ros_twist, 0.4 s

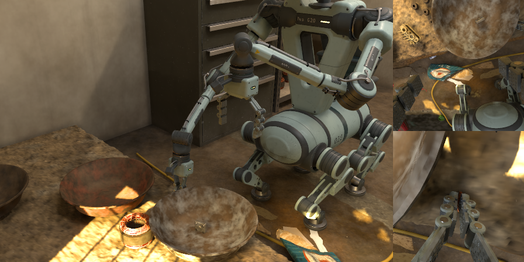R 619 -185 180, 13 4 -99, 12 -99 -3, 4. L 625 102 564, 0 0 -100, 0 -100 0, 116. Camera 1383 747 1025, -61 -67 -42, -73 68 -1

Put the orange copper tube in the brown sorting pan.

right_twist: {linear: {x: -0.006, y: -0.018, z: 0.104}, angular: {x: -0.01, y: -0.04, z: -0.02}}
right_gripper: {position: 0.000}
left_twist: {linear: {x: 0.000, y: 0.000, z: 0.000}, angular: {x: 0.00, y: 0.00, z: 0.00}}
left_gripper: {position: 0.116}
